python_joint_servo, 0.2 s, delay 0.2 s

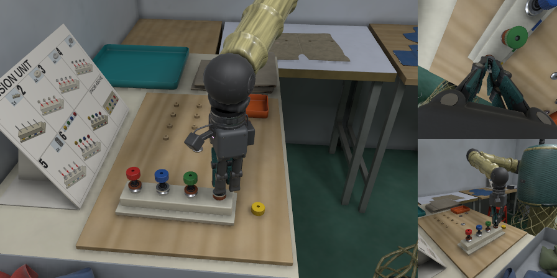R joints 99 -1 75 93 -82 -75 -129, 611 287 891, 0 0 -100, 64 -77 0, 11. Torso joints 629. Base. Camera 374 843 1426, 36 -73 -58, -90 -44 0
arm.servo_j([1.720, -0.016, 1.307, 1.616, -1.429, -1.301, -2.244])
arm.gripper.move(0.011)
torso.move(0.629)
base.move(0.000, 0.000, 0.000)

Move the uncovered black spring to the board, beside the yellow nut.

arm.servo_j([1.748, -0.010, 1.320, 1.623, -1.401, -1.313, -2.248])
arm.gripper.move(0.008)
